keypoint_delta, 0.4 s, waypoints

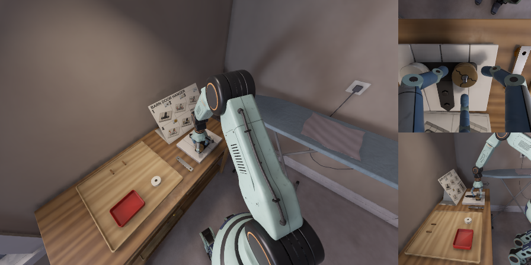R 4 715 511, 1 100 0, -94 0 -34, 72, tips 0 -44 147, 38 22 146, -38 22 147. Base. Camera 790, 0 75 66, 100 0 0

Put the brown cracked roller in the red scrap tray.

R501523500502501502493499499t500500500i500500500m500500500 B500500500
